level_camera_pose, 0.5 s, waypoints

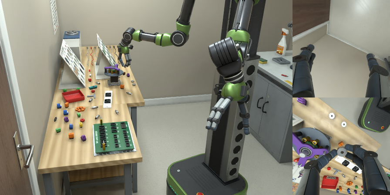R -149 680 1950, 5 100 -5, 75 -7 -66, 17, tips 0 -18 145, 12 17 147, -12 16 146. L 264 470 763, -15 88 -46, 87 33 35, 126, tips 0 75 145, 12 -74 147, -12 -74 147. Base. Camera 1654, 0 43 90, 100 -1 0
R463670737505600495575493434017t500500500i500500500m500500500 L566617441485588454587533535126t500500500i500500500m500500500 B500500500

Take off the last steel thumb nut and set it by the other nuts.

R479679730505600495570493429002t500508497i500494498m500494498 L566618441485588455587533535126
